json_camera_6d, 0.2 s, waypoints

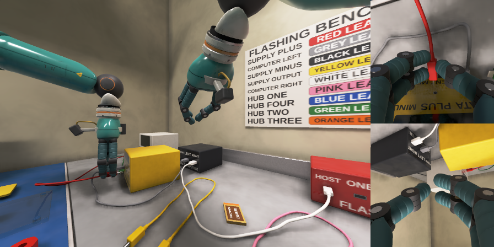R 26 -19 318, -21 66 72, -96 0 -28, 4, tips 0 -11 146, 12 10 147, -12 10 147. L -214 133 346, 0 100 -1, -46 0 89, 5, tips 0 12 145, 12 -10 146, -12 -10 146. Base. Head 36 0. Camera 184, 0 -100 0
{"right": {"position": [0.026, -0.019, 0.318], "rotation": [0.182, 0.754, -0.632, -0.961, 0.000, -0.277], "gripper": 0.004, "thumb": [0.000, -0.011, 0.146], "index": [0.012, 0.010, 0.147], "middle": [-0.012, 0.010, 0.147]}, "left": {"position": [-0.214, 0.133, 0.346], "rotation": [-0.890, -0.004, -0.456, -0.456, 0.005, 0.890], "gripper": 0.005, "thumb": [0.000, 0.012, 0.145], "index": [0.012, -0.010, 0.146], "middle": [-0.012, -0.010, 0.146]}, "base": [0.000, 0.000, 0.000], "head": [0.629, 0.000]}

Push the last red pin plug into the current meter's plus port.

{"right": {"position": [-0.001, -0.006, 0.344], "rotation": [0.181, 0.759, -0.625, -0.960, -0.002, -0.281], "gripper": 0.005, "thumb": [0.000, -0.011, 0.146], "index": [0.012, 0.011, 0.147], "middle": [-0.012, 0.010, 0.147]}, "left": {"position": [-0.214, 0.132, 0.346], "rotation": [-0.885, -0.002, -0.466, -0.466, -0.002, 0.885], "gripper": 0.000, "thumb": [0.000, 0.000, 0.140], "index": [0.012, -0.001, 0.142], "middle": [-0.012, -0.001, 0.143]}, "base": [0.000, 0.000, 0.000], "head": [0.627, 0.000]}
